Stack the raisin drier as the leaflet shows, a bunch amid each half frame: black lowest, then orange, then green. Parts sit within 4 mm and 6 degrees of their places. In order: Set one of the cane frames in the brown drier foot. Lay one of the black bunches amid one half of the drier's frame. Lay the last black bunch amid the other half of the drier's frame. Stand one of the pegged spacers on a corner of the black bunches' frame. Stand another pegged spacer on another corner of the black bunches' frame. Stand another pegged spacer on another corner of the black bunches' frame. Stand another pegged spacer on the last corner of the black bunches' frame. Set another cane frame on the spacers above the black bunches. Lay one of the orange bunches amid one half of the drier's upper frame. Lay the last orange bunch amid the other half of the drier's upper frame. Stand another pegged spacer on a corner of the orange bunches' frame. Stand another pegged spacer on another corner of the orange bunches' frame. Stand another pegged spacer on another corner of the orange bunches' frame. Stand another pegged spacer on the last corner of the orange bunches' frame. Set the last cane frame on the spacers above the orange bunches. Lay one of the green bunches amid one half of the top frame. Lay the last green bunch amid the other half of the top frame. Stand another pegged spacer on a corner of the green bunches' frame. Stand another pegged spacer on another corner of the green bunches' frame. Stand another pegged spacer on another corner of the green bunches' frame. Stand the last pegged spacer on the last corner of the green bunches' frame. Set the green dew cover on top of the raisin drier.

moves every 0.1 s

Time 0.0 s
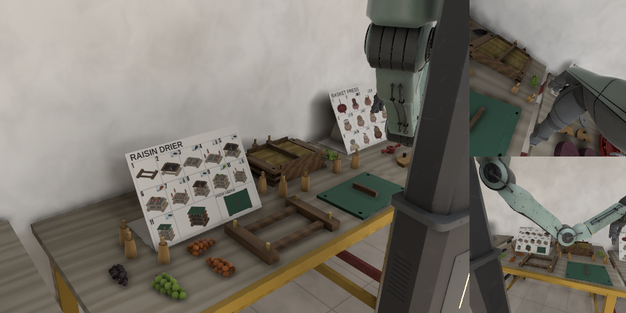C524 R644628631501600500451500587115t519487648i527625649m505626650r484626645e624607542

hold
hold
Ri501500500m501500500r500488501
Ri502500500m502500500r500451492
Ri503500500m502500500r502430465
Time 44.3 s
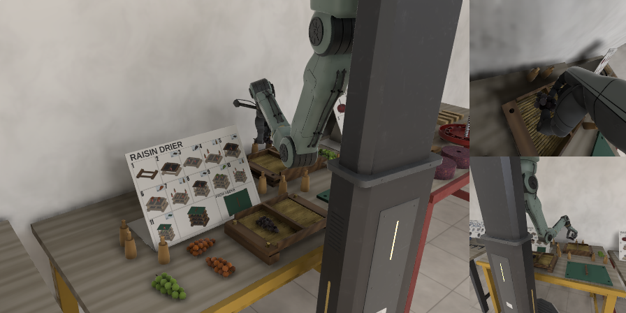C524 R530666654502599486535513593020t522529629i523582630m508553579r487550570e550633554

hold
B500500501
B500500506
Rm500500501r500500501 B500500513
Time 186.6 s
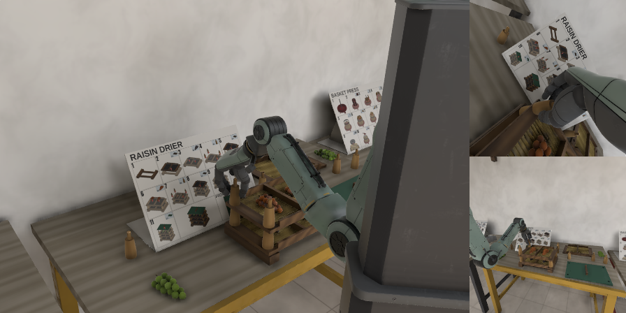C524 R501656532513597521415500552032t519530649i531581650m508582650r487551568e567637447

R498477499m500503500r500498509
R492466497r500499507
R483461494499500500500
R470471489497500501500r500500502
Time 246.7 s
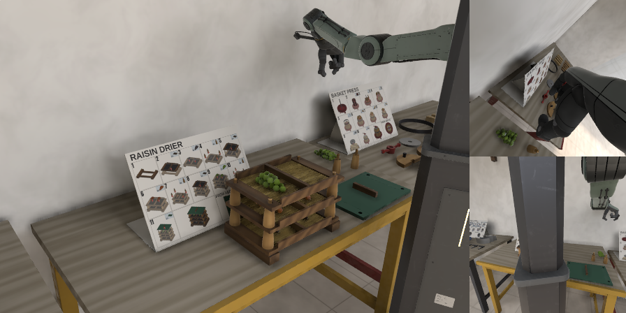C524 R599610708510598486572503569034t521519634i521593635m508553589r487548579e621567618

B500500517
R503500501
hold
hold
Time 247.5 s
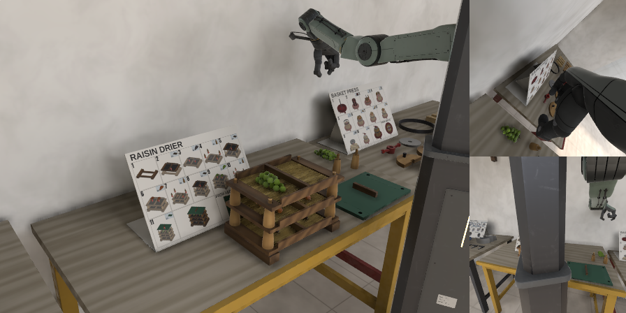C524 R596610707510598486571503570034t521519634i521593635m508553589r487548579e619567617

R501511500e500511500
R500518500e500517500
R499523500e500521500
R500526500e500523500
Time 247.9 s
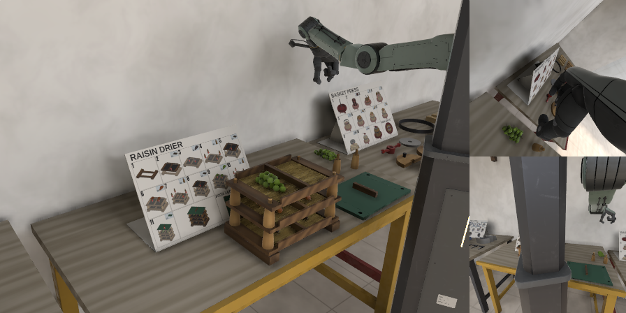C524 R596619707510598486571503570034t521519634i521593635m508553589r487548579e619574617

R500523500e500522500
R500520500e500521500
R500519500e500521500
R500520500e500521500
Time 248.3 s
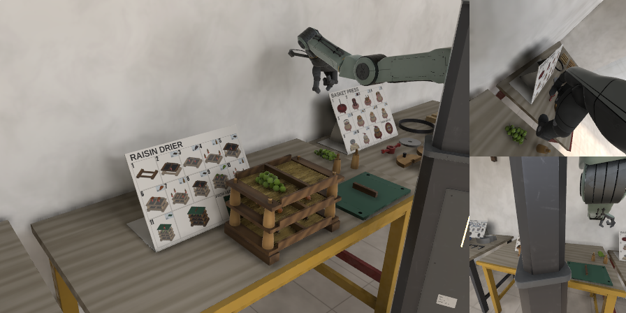C524 R596628707510598486571503570034t521519634i521593635m508553589r487548579e619584617

R500520500e500521500
R500521500e500521500
R501521500e500521500
R500518500e500519500
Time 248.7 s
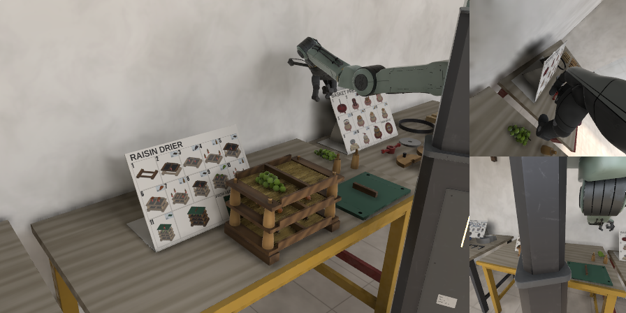C524 R597637707510598486571503570034t521519634i521593635m508553589r487548579e619593617

R500511500e500516501
R500504500
hold
hold
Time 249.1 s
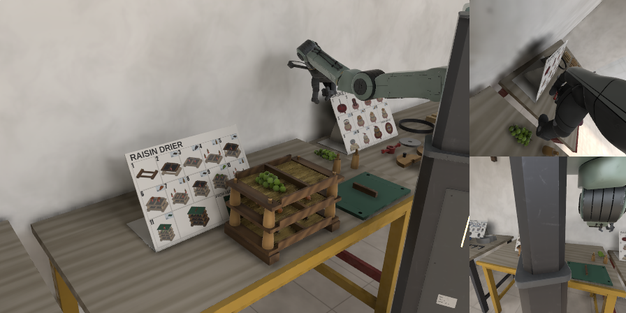C524 R596639707510598486571503570034t521519634i521593635m508553589r487548579e619597617

hold
hold
R502510495
R504520489
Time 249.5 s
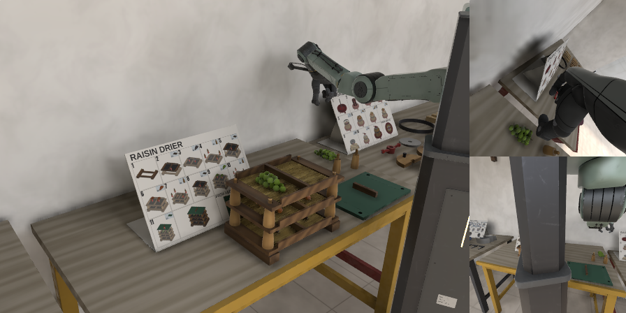C524 R597642706510598486571503570034t521519634i521593635m508553589r487548579e619599617

R505531483
R507539479
R507544476
R507544475
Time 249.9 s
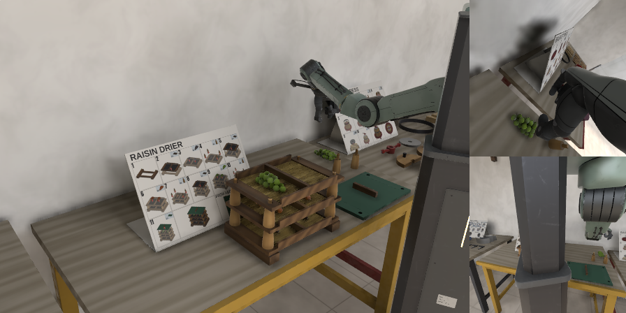C524 R600659696510599486571503570034t521519634i521593635m508553589r487548579e622618609

R507544475
R507544476
R506540480500499500500
R504535486
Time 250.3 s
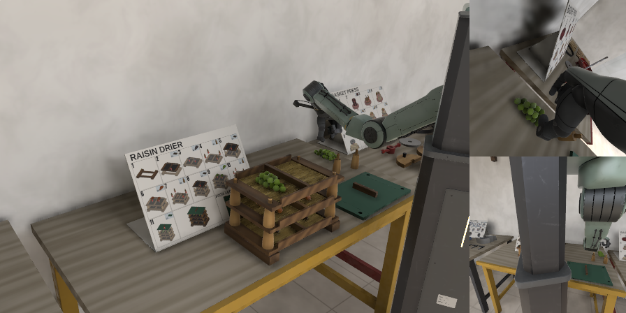C524 R602677687510599486571503571034t521519634i521593635m508553589r487548579e627634599

R502525493
R501515498
R501506500
hold
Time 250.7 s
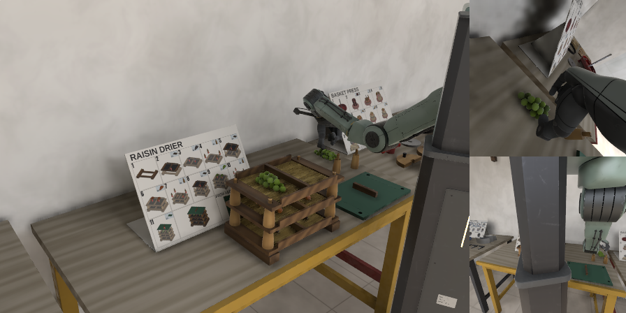C524 R603683686510599486571503571034t521519634i521593635m508553589r487548579e628637597

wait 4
R499500500
hold
hold
hold
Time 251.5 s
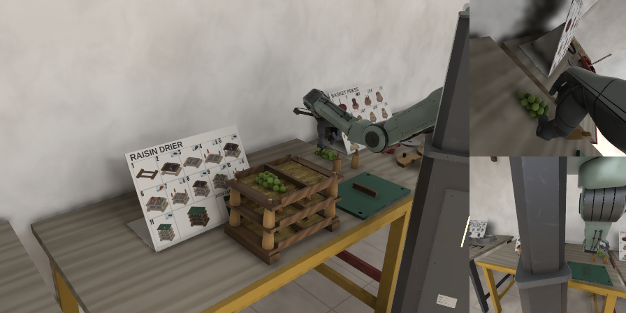C524 R603683686510599486571503571034t521519634i521593635m508553589r487548579e628637597

R501508500t499499502i499501503
R501517500
R501520499
R501518499
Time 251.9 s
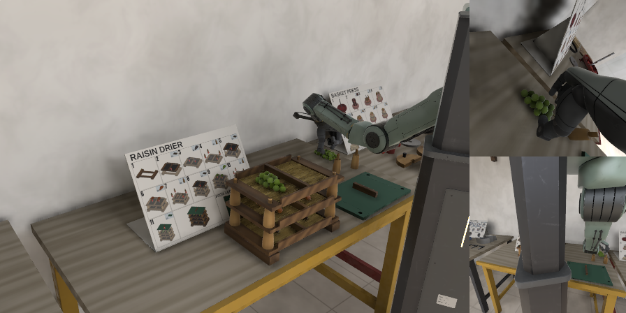C524 R603689685510598486571503571036t520518636i520594638m508553589r487548579e629637596

R500515500500500500500
R500511500
R500507500
R501504500
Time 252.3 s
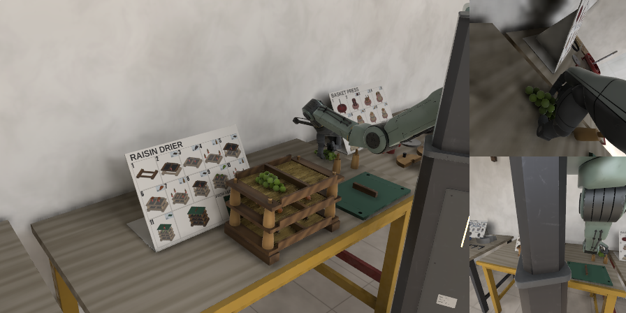C524 R603694686510598486571503571036t520518636i520594638m508553589r487548579e629637596

hold
hold
R500504499t501502496i500499497
R500506499t502505493i502496493
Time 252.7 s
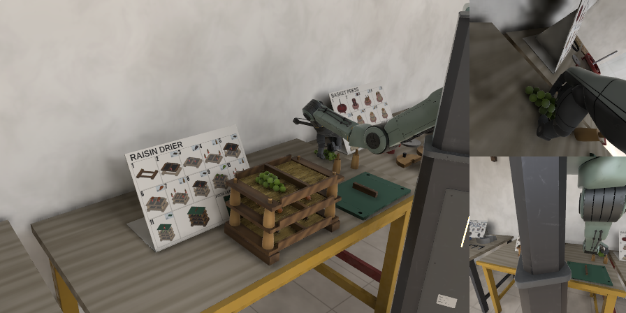C524 R603694686510599486571502571035t520519635i520593637m508553589r487548579e629638596

R500506499
R500506500t501504496i501495496
R499507500i500496499
R499507499t499498502i500495500
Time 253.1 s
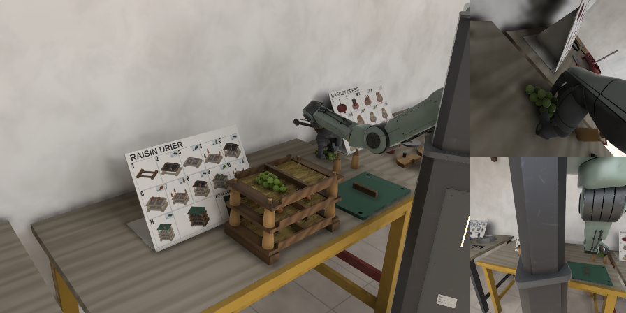C524 R603695686510599486571503571029t522523630i522588630m508553587r487548579e629637596

Rt499500502i500499500
R499508499t500503501i501497499m500499500r500500498
Rt501505499i501496498m500500497r500500496
Rm500500497
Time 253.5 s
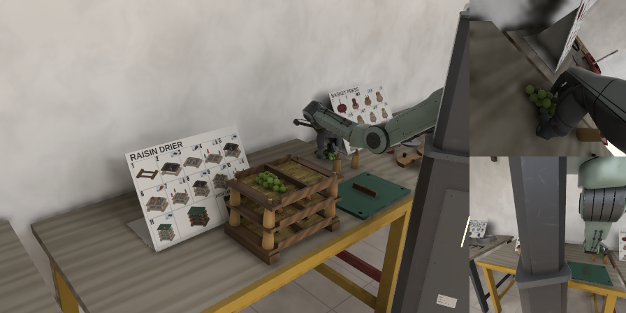C524 R603695686510599486571503571028t521522631i522587630m508553585r487549577e629637596

Rt500505498m500500496r500500497
Rm500500497r500500497
R499505499t501505499m500500497r500500497
R499501499t501503499i500496500m500500497r500501497e499496500
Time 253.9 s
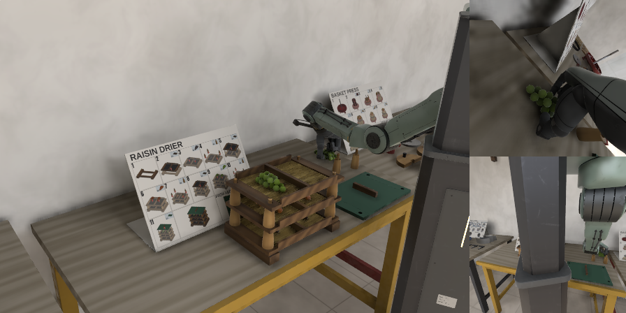C524 R603696686510599486571503571028t521523630i522588629m508553581r487549573e629638596

R500495499e500489500
R500486500t501503499m500500498r500501498e500481500
R500476500t500504499i501495499m500500498r500501498e500477501
R500470500e500477501
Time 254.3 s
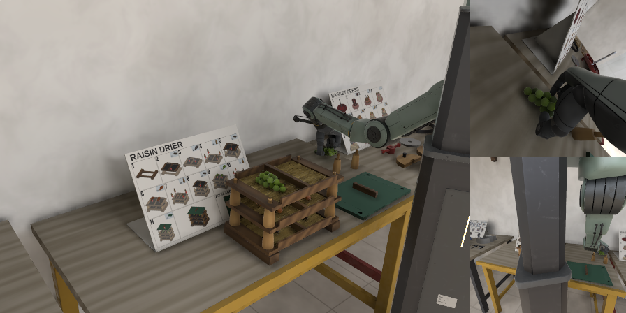C524 R603690685510598486571503571028t522523630i522587631m508553578r487550570e629631596

R500473500m500501498r500501498e500479500
R500478500e500479500
R500479500e500478500
R500478500e500478501
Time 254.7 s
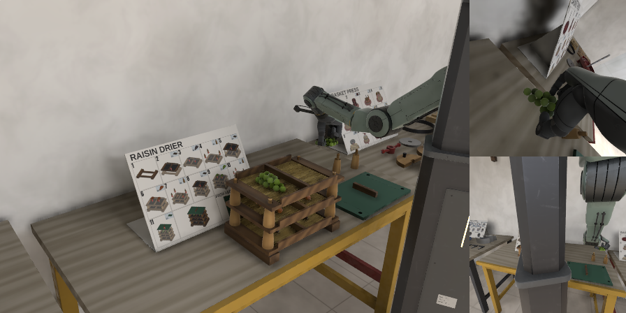C524 R603679685510598486571503571028t522523630i522587631m508554576r487551568e629621596

R500479500r500501499e500479501
R500480500e500480500
R500480500e500480500
R500482500e500479500
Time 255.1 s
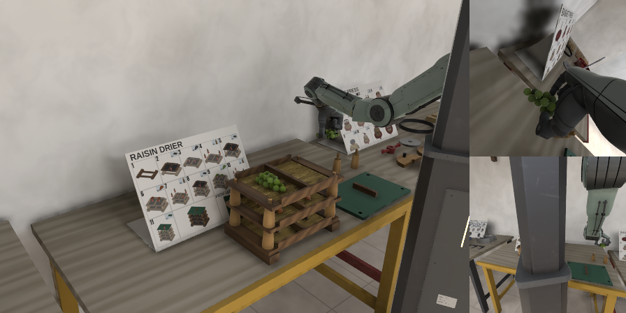C524 R603670685510598486571503571028t522523630i522587631m508554576r486552568e629612596

R501488500e500482500
hold
hold
hold
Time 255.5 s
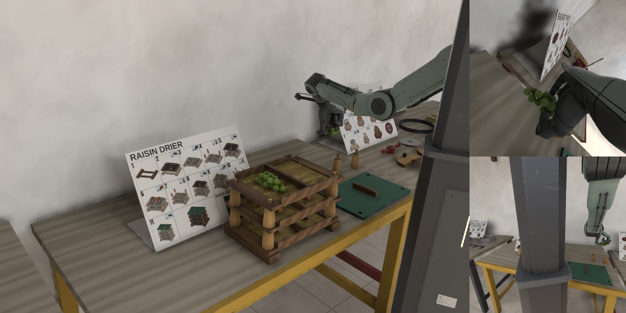C524 R603667685510598486571503571028t522523630i522587631m508554576r486552568e629608596

hold
hold
R497497493500496500500
R494495487501492500500
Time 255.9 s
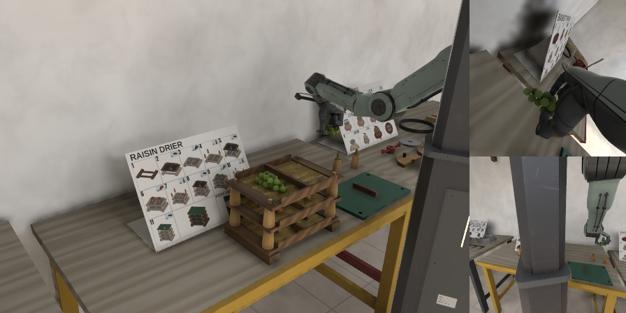C524 R603667684510598486569503572028t522523630i522587631m508554576r486552568e629609595

R492494480502487500500
R490492475502484500500
R489492472501482501500
R490493472501482501500
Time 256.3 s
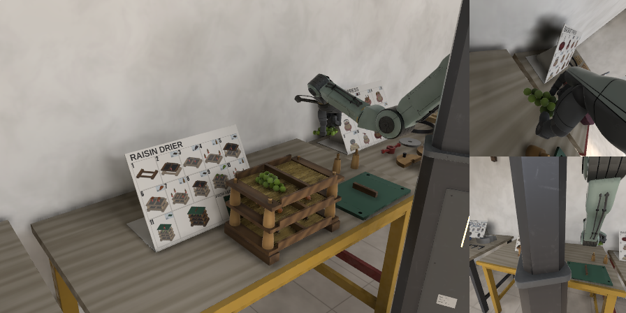C524 R598664674512599491551501586028t522523630i522587631m508554576r486552568e634620582

R490493472501482501500
R489493471501482501500
R488493470501482501500
R488494470501482501500
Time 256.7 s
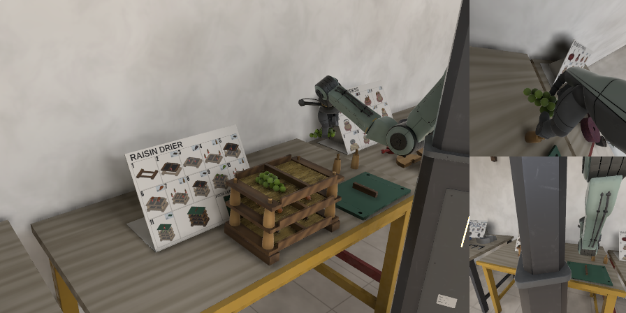C524 R593661661513599498525499597028t522523630i522587631m508554576r486552568e639628570

R489493471501481501500
R490493472500481502500
R489493472500482502500
R489493472500482502500
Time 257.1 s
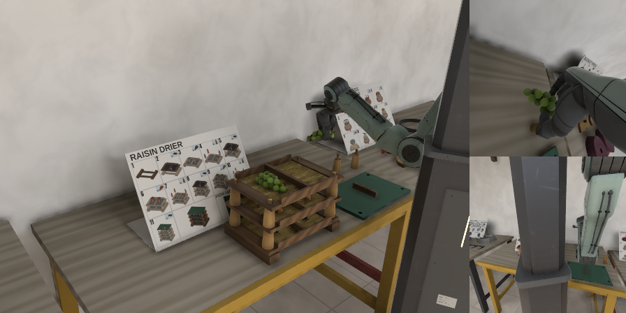C524 R588657648511599503496498600028t522523630i522587631m508554576r486552568e646634560

R489493472500482502500
R489493472500482502500
R490493472500482502500
R490493472500482502500
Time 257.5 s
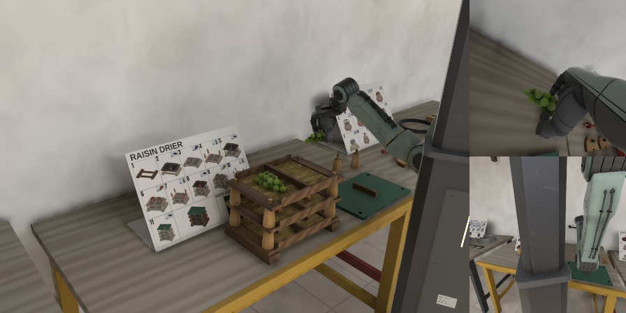C524 R584654635507600506469496595028t522523630i522587631m508554576r486552568e651637552

R489493472500482502500
R489493472499481502500
R489493472499481502500
R490493472499482502500
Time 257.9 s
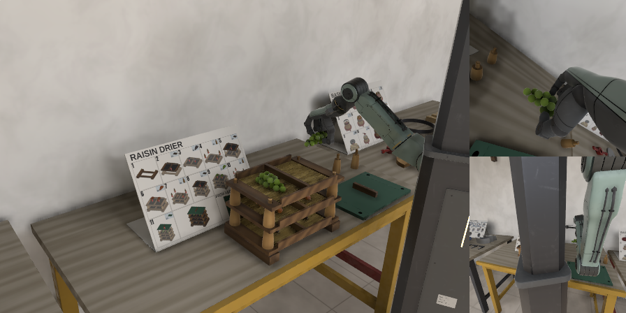C524 R579651623503600508443495582028t522523630i522587631m508554576r486552568e656638547

R490493472499482502500
R490493472499481502500
R489493473499481502500
R489493473498482502500
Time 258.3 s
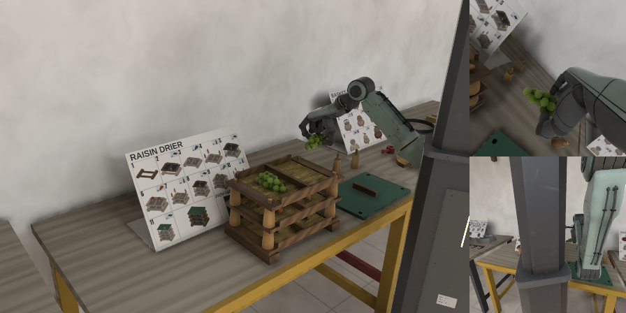C524 R575648610498600509422493563028t522523630i522587631m508554576r486552568e659639544

R489493473498482502500
R489493472498482502500
R489493473498482502500
R489494474498481502500
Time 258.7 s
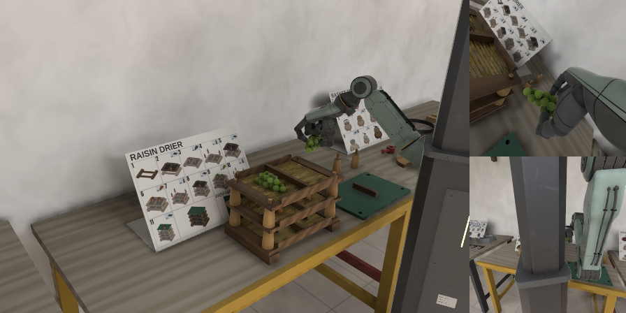C524 R570645598493600506408491539028t522523630i522587631m508554576r486552568e659639544

R489493474498481501500
R489493473498482501500
R489493473497482501500
R488493473497481501500
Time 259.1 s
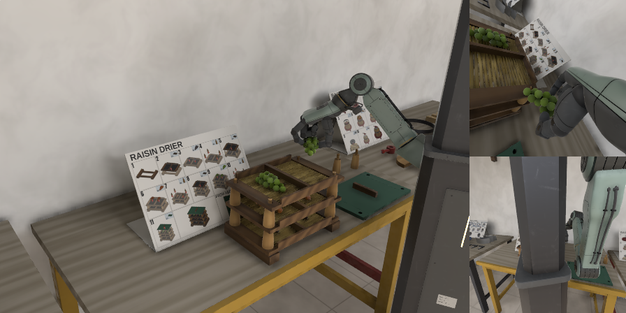C524 R566642585490600502401490512028t522523630i522587631m508554576r486552568e656638545

R488493474497481501500
R488493474497482501500
R488493474498482501500
R488493473498481501500
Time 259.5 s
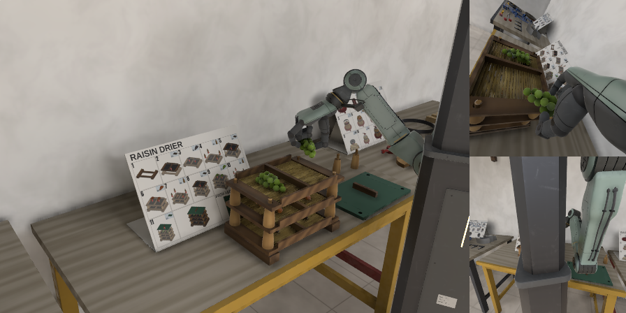C524 R561639574489599497402489484028t522523630i522587631m508554576r486552568e651637548

R488494473497481501500
R488495473497482500500
R488497473497482500500
R488498473497482500500
